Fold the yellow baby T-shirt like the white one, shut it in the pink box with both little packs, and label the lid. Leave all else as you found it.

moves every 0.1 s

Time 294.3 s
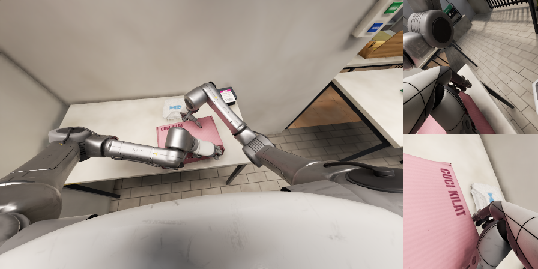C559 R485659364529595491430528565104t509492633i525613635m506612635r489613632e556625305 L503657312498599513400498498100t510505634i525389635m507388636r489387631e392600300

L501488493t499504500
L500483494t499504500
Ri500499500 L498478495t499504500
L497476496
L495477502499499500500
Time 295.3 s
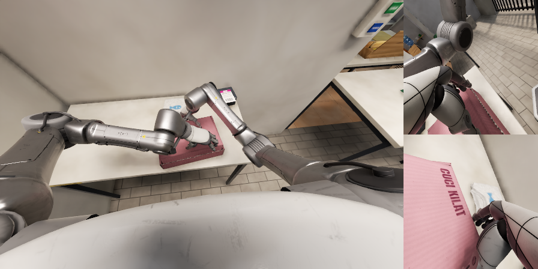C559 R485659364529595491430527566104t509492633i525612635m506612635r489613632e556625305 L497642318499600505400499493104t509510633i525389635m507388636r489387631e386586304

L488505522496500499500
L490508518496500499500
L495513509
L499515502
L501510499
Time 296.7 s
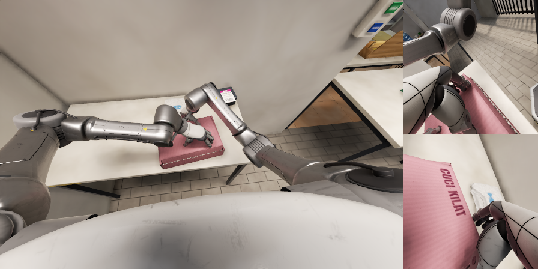C559 R485660364528595491430527566103t509493633i525612635m506612635r489613632e557626304 L494648324500600501400500493104t509510633i524388635m507388636r489387631e384584304

Ri501497501 L501505499i501499500
Ri500495502 L500506499
Ri500495502 L500506498
Ri500493502 L500506498500499500500
Rt500497500 L501506498m499500500
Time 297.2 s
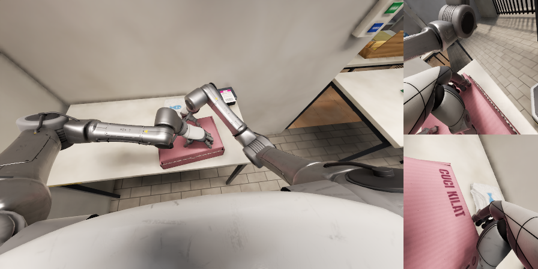C559 R485660364528596491430527566100t509494633i525609636m506612635r489613632e557626304 L494651323500600501400501492104t509510633i525387635m507387635r489387631e385586303

Rt499496500 L501506498
Ri500496501 L501506499500500501500i500501500
L501506499
L501506499
L500506498
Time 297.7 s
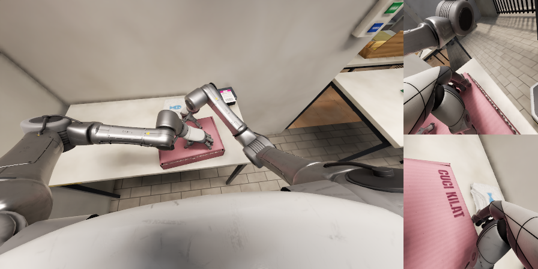C559 R485660364528596491430526566103t509490633i525607636m506612635r489613632e557626304 L494654323500600500400500492104t509510633i525388635m506387635r489387631e385588302

L500506498
L501506498m500501500
L501506499
L501506499
L501506499499499501500
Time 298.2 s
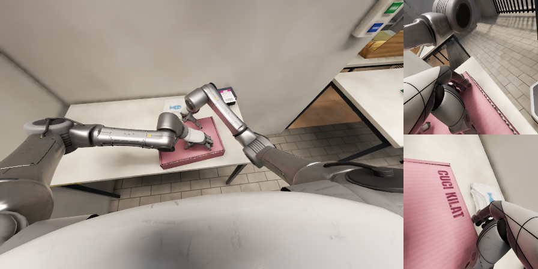C559 R485660364528596491430527566103t509490633i525607636m506612635r489613632e557626304 L494657323500600500400500492104t509510633i525388635m506387635r489387631e386590301

L501506498
Ri500498500 L501504498
Lm500501501
L500501499
Ri499496501
Ri499495502
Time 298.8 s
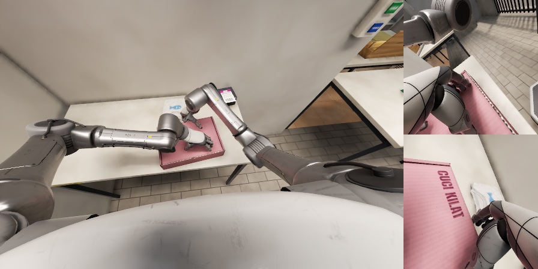C559 R485660364528596491430527566103t509490633i524606636m506612635r489613632e557626304 L494659323500600500400500491104t509510633i525388635m506387635r489387631e386591301

hold
Ri500497501
Ri501498500 Lm500502500
Ri501499500
Ri501501499
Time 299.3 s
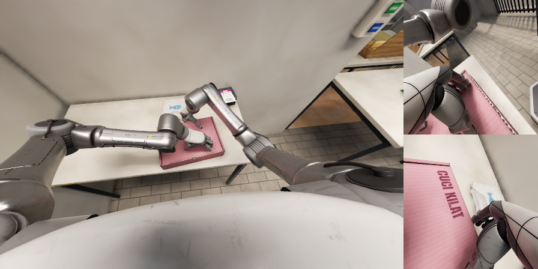C559 R485660364528596491430527566103t509490633i524605637m506612635r489613632e557626304 L494659323500600500400500491104t509510633i525388635m506387635r489387631e386591300

R501493499501500501500 L500496499t500499501i500502501m500501501r500503500
R501481500502501502500e497500500 L500491499t500494502i499505502m500502501
R502473501503502502500i501502500e496499501 L500486499t500487503i499510502m500504500r500505500
R503472502503502502500i500505499e497499502 L500485498t500477503i499515502m500507500
R506475503505502503500t500502501i500503500m500498500r500498500e501500499 L500486499t500503499i500498499m500501500r500503500
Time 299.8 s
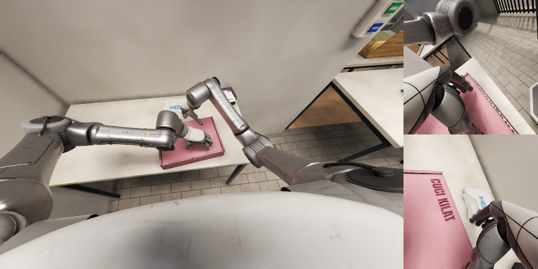C559 R486650365524597495431521569104t509490633i525610636m506612635r489613632e557626304 L493654323500600500400499491080t511493636i524401637m506393636r489392631e385588302

R508479504507502505500e505504493 L499487499t499507498i501496499m500502500r500503500
R513481506509503507500t501505501i500497500m500497500r500497500e510507490 L498488499t499508497i501497498m500504499r500505500
R518483507509504507500t501503500m500497500r500497500e514508489 L498490499i500502499m500504499
R523483509510505507500i500496500m500495500r500496500 L499491499t500498500i500502500m500505500r500505500
R527484511510505507500t500501500r500496500 L498492499t501496500i500504500m500505500r500504500
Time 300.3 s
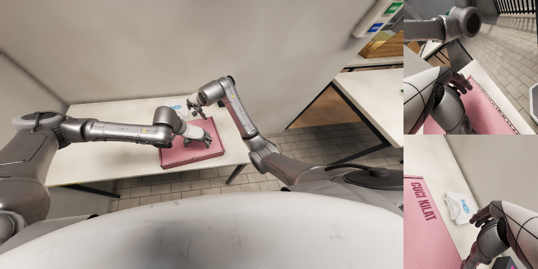C559 R492641369514599508434503575097t509494633i525607636m506608635r489608632e563629299 L492649323499600500400499491088t510501634i525397635m506397635r489398631e384585303

R529486511509504507500t501504500i500495500m500495500r500496500 L497493499t500491501i500505501m500503501r500505500
R530487512509504506500t500501501i500501500m501500500r500496500e514508482 L495494499t500500499i500499500m500501500r500502500
R531490511510504506500t499502500i500498500m500498500r500495500e508511477 L494494500t500499500i500501500m500503500r500504500
R531492511510504507500t500497499r500500499e508512476 L492494500t500498500m500505500r500504500
R530495510510504507500t500501499i500496500m500495500r500498500e509511476 L491494500i500506499m500505500r500506500
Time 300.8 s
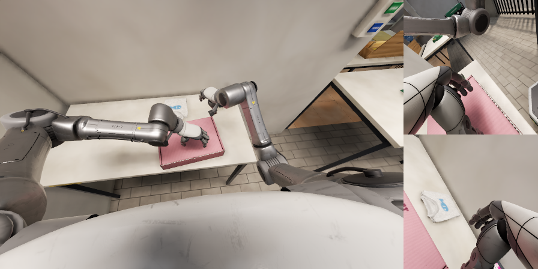C559 R509635377501597526441480578090t510496634i525602636m506603635r489603631e570634289 L489645323499600500400499491077t511496634i525401636m506403635r489405631e381581302

R529498509510504507500t501504499i500497500m500495500r500495500e510509475 L490494501t501496500i500508500m500505500
R529501507511505507500t501508500i500497500m500495500e507510471 L489494502t501495500i500509500m500505500r500505500
R530503506511505508500t502510500i500496500m500495500r500495500e503512468 L488494502t501497500i500505500m500505500r500504500
R530505506512505508500t501505500m500495500r500495500e502511467 L487495502t501495500i500504500m500505500r500505500
R530507506512505508500t501504500i500496500m500495500r500495500 L486495502i500504500m500505500r500504500
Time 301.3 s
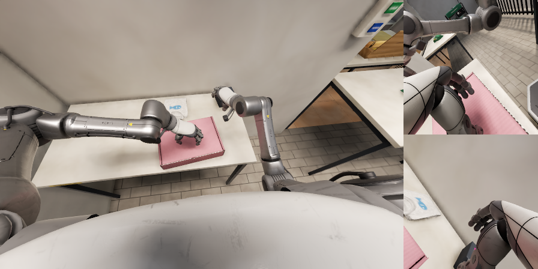C559 R522635381492590542450460577074t511506634i525598636m506596635r489596631e573640273 L483643324499600500400499491064t512490634i525411636m506410635r489411631e376576300

R530508505512505508500t501504500i500494500m500495500r500495500 L485495502t501494500i500505500m500505500r500505500
R530510505511505509500t501504500i500496500m500495500r500496500e506505472 L484496503i500505500m500505500
R529512505511505509500t501504500i500496500m500495500r500495500e503505474 L483496503t501496500i500505500m500505500r500505500
R527513505512505509500t501504500i500496500m500495500r500496500e510502479 L481496503t501496500i500504500m500505500e489483494
R525513506512505508500t501505500m500495500r500495500e521498484 L480496503t501496500i500505500m500505500r500505500e489483494
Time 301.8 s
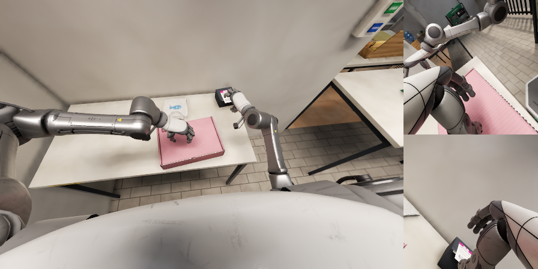C559 R538640386483576562466436569060t512512634i524590636m506587635r489588631e578642259 L473641327499600500400499491048t513483634i525419636m506419635r489418631e370570297

R522513507512505508500t501505500i500496500m500496500 L480497504500500500500t501496500i500504500m500504500r500504500e489484493
R518515508511505508500t501504500i500496500m500495500r500495500 L480497505t501496500i500506500m500505500r500505500
R515518509510504507500t501504500i500496500 L479497505t501496500m500504500
R512523511508504506500t501504500i500495500m500495500r500495500 L477497504t501496500i500505500m500505500r500505500
R512528514507504505500t501504500i500495500 L477498504t501496500m500504500
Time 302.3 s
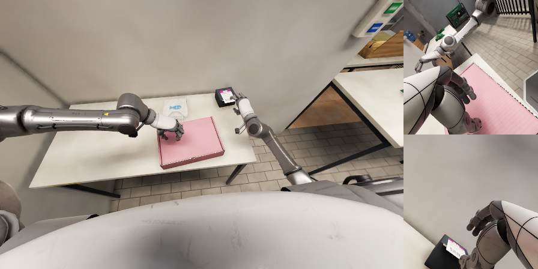C559 R546649392480562576480422559047t513519634i524584636m506580635r489581631e600634261 L462640329500600500400500491035t514477634i525426636m506426635r489426631e364562292

R509530517506503505500t501504500i500494500m500495500r500495500 L476498505t501496500i500505500m500505500r500505500
R507532519506502504500t501504500i500494500 L475499505t501496500
R504525514505502503500i500495500e496493527 L480499504t501496500
R501512506t501503501e493500512 L490499501t501496500
Rt500503500i500497499m500498500e496502503 L497499499t501496500
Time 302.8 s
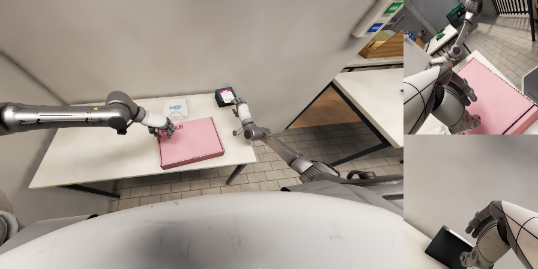C559 R549661399479555581487416553036t514524634i524576636m506576635r489577631e606626275 L453639331500600500400500491025t515471634i525431636m506430635r489429631e360557287

Rt501510498i500493498m500497499 Lt500495499i500503499m500502499
Rt500501500i501500500m501500500 Lt500499500i500500499m500501500
R499500502t500499500m501500500r500499500 Lt500499500i500499500
R498500506t499497501i500503501m500501501
R497500509r500497500
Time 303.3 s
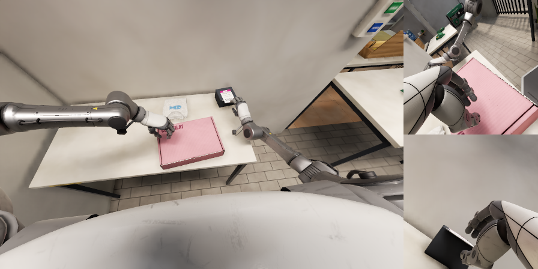C559 R548661400479555581487416553033t515526634i525575635m507575635r489576631e606626277 L453639331500600500400500491022t516468634i525430635m506431635r489430631e360556288

R497500509t500505499i499497499m499499499r500498500
R496500510t500501500i500498500m500498500
R497500509t500501500i500499500m500499500r500498500
R497500509t500504500i500498500m500499500r500497500
R497499510t500500501i500499500m500499500r500499500
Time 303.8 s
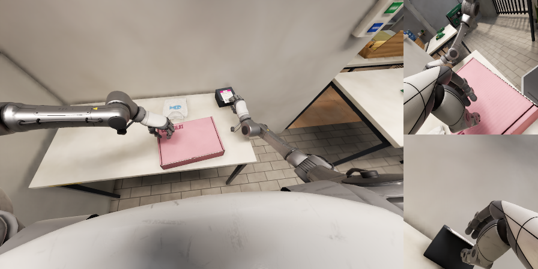C559 R547662406479555581486416553027t515530634i525572635m506573635r489572631e603625283 L453639331500600500400500491021t516468634i525430635m506431635r489430631e360556288

R497499510t500503500i500496500m500496500r500497500
R497499510i500499500m500499500
R498500509t501508498i500496499m500497499r500497500
R497499510t500502500i500498500m500498500
R498498507t500501500i500499500m500499500
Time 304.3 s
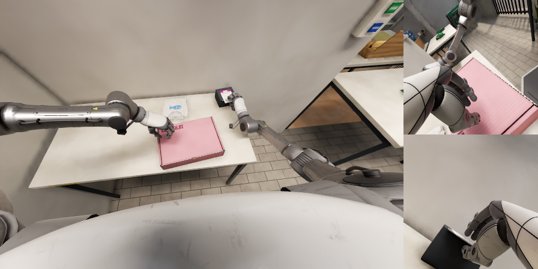C559 R545662412479555581486416553019t516534634i525569635m506570635r489569631e600623288 L453639331500600500400499491021t516468634i525430635m506431635r489430631e360556288

R499498503t500506499i500497500m500498500
Rt500500501i500499500m500498500
Rt500503500i500498500
Rt499497501i500501501r500499500
Rt500502500i500497500m500497500r500495500
Rt500503500i500496500m500496500
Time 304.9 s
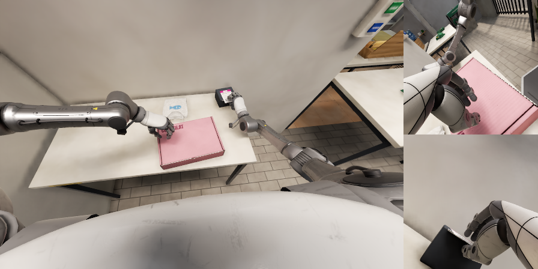C559 R545662412479555581486417553015t516535634i525567636m506567635r489567631e600623289 L453639331500600500400500491021t516468634i525430635m506431635r489430631e360556288

Rt501504500i500495500m500495500r500495500
Rt501504500i500496500m500495500r500495500
Rt501503500i500495500m500495500r500495500
Rt501503500i500495500m500495500r500495500
Rt501504500m501500500r500495500
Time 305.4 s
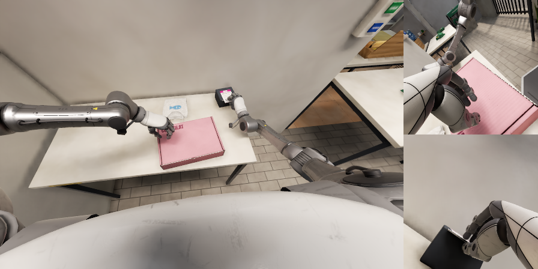C559 R545662412479555581486416553004t517540634i525561636m506561636r489560631e600623289 L453639331500600500400500491021t516468634i525430635m506431635r489430631e360556288

Ri500500499m500500499
Rt501503500i500501499r500499500
Rt501506498i499494498m499496499r500498499
Rt501512495i498489497m500494498r500496498
Rt502517493i498487496m500493498
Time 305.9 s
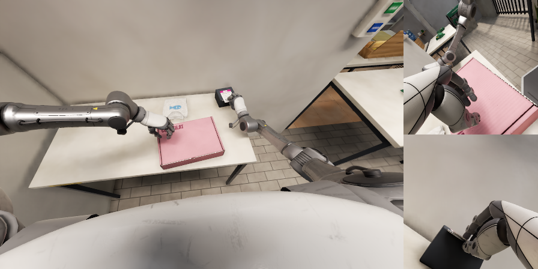C559 R545661412479555581486416553001t517543634i525559636m506560635r489557632e600623289 L453639331500600500400500491021t516468634i525430635m506431635r489430631e360556288

Rt501515494
Rt501514495
Rt501514495i498490496
Rt501514495
Rt500513495
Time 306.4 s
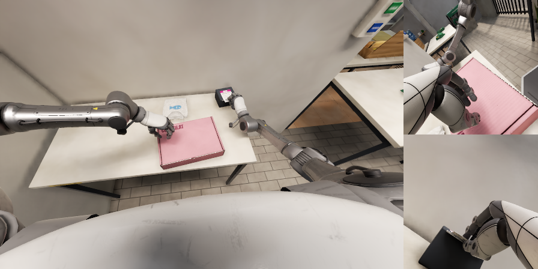C559 R545661412479554581487416553000t518544633i525558635m507559635r489557631e600623290 L453639332500600500400500491021t516468634i525430635m506431635r489430631e360557288

Rt500513495r500496498
R500501499t500513495
R499499499t500513495
R499496499t500513495r500497499
R499495500t500513495
R499493500t500513495
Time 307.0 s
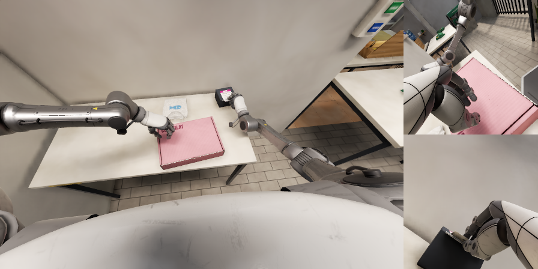C559 R545660412479555581486416553000t518544633i525557635m507558635r489556631e600623289 L453639331500600500400500491021t516468634i525430635m506431635r489430631e360556288

R500493499t500513495
R500493499t500513495e499500500
R499493499t500513495e499500500
R499492500t499513495e499500501
R499493500t499512495e499500502
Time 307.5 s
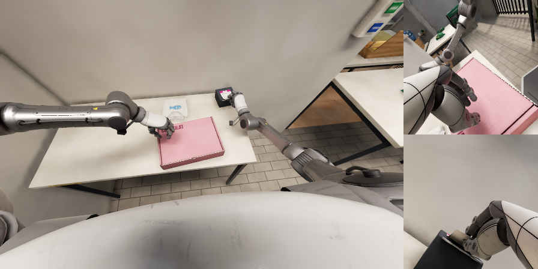C559 R545657413479555581487417553000t518545633i525557635m507558635r489554630e601623288 L453639331500600500400500491021t516468634i525430635m506431635r489430631e360556288

R500493500t499512496e500499502
R500493500t499512496e500499502
R500493500t499511496e499499502
R500493500t499511496e499499502
R500493500t499511496e499499502
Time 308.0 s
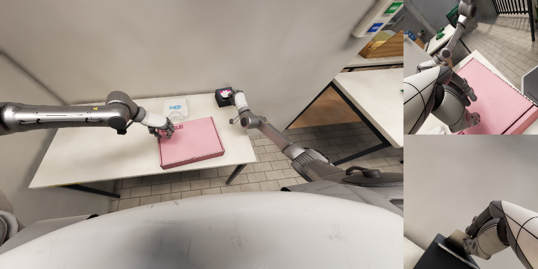C559 R545654413479555581486417553000t518545633i525557635m507558635r489554630e601623288 L453639331500600500400500491021t516468634i525430635m506431635r489430631e360556288

R500493501t499511496e499499503
R499493501t498511496e499499503
R499493500t498511496e499499503
R499493500t498511496e499499502
R500493500t498511496e499499502
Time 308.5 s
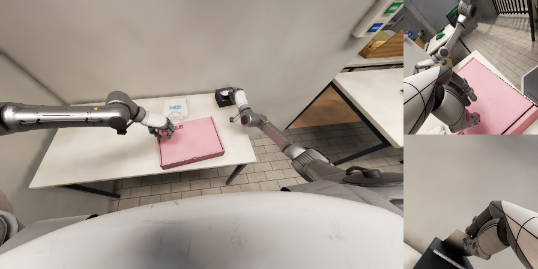C559 R545651414479555581486417553000t518545633i525557635m507558635r489554630e601623288 L453639331500600500400500491021t516468634i525430635m506431635r489430631e360557288

R500493500t498511496e499499502
R500493500t498511496e499499503
R499493501t498511496e499500503
R499493501t498511496e499500503
Rt498511496e499499503
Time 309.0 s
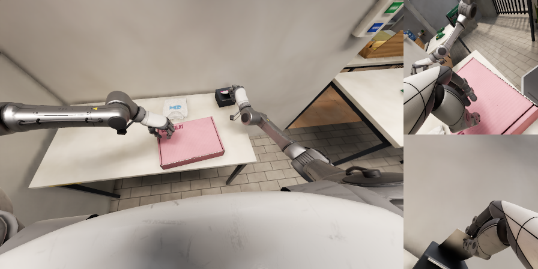C559 R544647415479555581486417553000t518545633i525557635m507558635r489554630e601623288 L453639331500600500400500491021t516468634i525430635m506431635r489430631e360556288

R500497499t498511496
Rt498511496
Rt497511496
Rt497511496
R500497499t497511496
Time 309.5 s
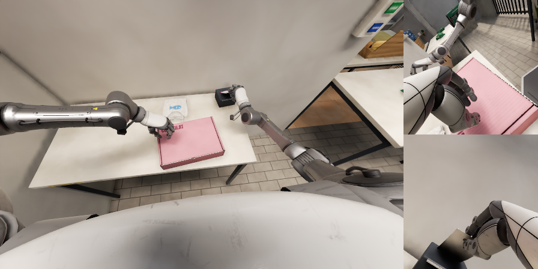C559 R544647415479555581486417553000t518545633i525557635m507558635r489554630e601623288 L453639331500600500400500491021t516468634i525430635m506431635r489430631e360556288

R500495500t497511496
R499494500t497511496
R499493500501500500500t497511496e498500502
R500493500t497511496e498500502
R500493500t497511496e499499502
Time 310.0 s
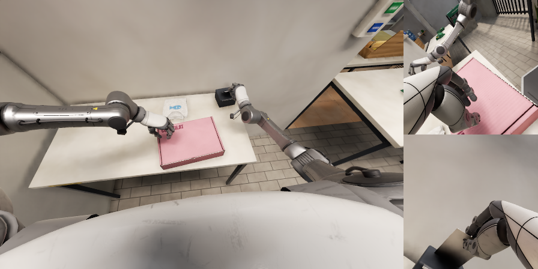C559 R544645416479554581486416553000t518545633i525557635m507558635r489554630e601623288 L453639331500600500400500491021t516468634i525430635m506431635r489430631e360556288

R500493500t497511496e499499502
R500493500t497511496e499500502
R500493500t496511496e499500502
R499493500t496511496e498500502
R499493499t496511496e498499502
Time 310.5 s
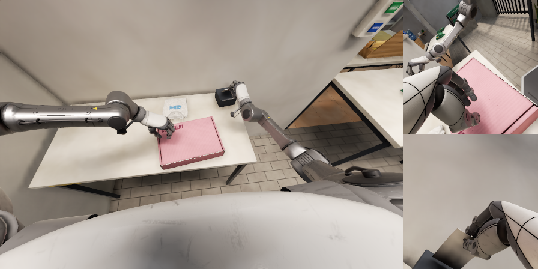C559 R544642416479554581486416553000t518545633i525557635m507558635r489554630e600624288 L453639331500600500400500491021t516468634i525430635m506431635r489430631e360556288

R500493499t496511496e499500501
R501493499t496511496i498492497e499500502
R500493499t496511496e499500502
R500492499t496511496i498491497m499495498e498500502
R500493499t496511496e498500502
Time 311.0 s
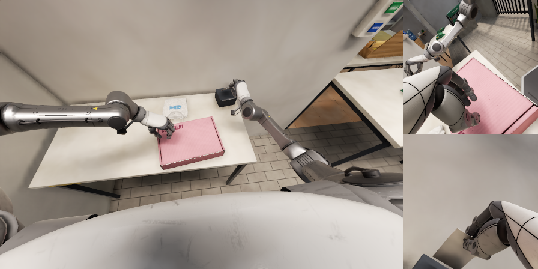C559 R544638417479555581486416553000t518545633i525557635m506558635r489554630e600624287 L453639331500600500400500491021t516468634i525430635m506431635r489430631e360556288

R500493499t496511495m500495497e498500502
R500494499t496512495m500495497e498500502
Rt496512495e499499502
R499498499t496512496
Rt495512496
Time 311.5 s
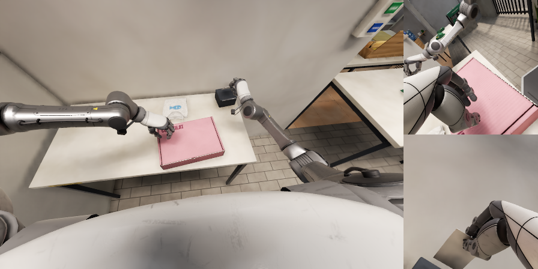C559 R544637417479554581486416553000t518545633i525556635m506557635r489554630e599625287 L453640331500600500400500491021t516468634i525430635m506431635r489430631e360557288

Rt495512496
Rt495512495
R498498496t495512495 Lt500499500i500502500m500502500r500501500
R492496484t495512495e488514485 L502500501500499500500t501496500i500505500m500505500r500504500
R485494472t495512495e476526470 L503500503i500505500m500505500r500504500
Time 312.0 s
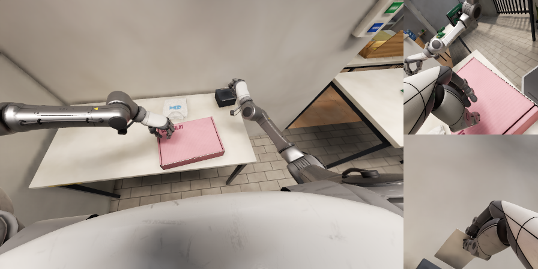C559 R542636413479555581486416553000t518545633i525556635m506557635r489554630e597627284 L454640332500600499400500490016t516466634i525433636m506434636r489432631e360557288

R483494466t495512495e469529464 L503501504501498500500i500505500m500505500r500504500
R481495466t495512495e466526464 L502500504501498500500t500497501i500505500m500505500r500504500
R480497466t494512495 L502501504500498500500i500505500m500505500r500504500
R480498468t494512495 L503501505500498500500t501496500i500506500m500505500r500505500
R479499469t494512495m500496498 L504501505t501494500i500506500m500505500r500505500
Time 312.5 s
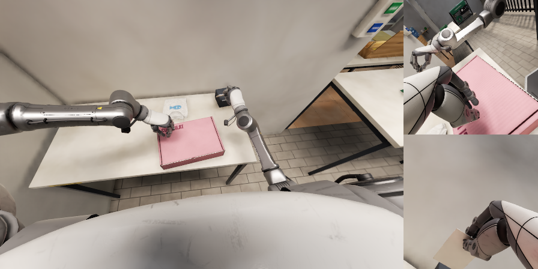C559 R532635396479555581486416553000t518545633i525556635m506557635r489554630e579641264 L455641335500600500401500487004t517461635i525441636m506442636r489438631e361558290

R478499469t494512496 L504500504501498500500t501494500i500505500m500504500r500505500
R478499468t494512496 L503500504t501495500r500505500
R477499468t494512496 L503501504500498500500t500498499i500503499
R477499469t494512495 L504501504500498500500t501490496i499506497m500503498
R476500470t494512495e481502474 L504500504500498500500t502480492i497512495m500506497
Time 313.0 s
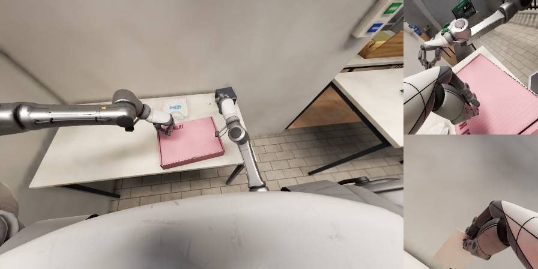C559 R520634380480555581486416553000t518545633i525556635m507557635r489554630e561645247 L457641338500600500401500484000t518455634i525445635m506446635r489444631e363560291

R476500470t494512495e484500474 L503500505501498500500t502479492m500506497
R477499469t494512495 L504500505501498500500t501490497i498507498m500502499
R477499469t494512495 L504501504t500500499i499502499m500499500
R477499470t494512495 L504501504500498500500t500500499
R477499471t494512495 L503501504i500502499
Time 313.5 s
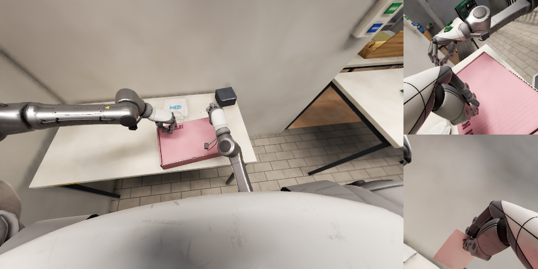C559 R507634365480554581486416553000t518545633i525556635m507557635r489554630e552644232 L458642341500600500402500481000t518455633i525445636m506446634r489444631e364562293

R478500470t494512495 L503501504500498500500m500501500
R479501469t494512496 L504500505
R479503470t494512496 L505500505501498500500
R479507470t494512496 L504500504501498500500
R479510470t494512495 L503501504500498500500
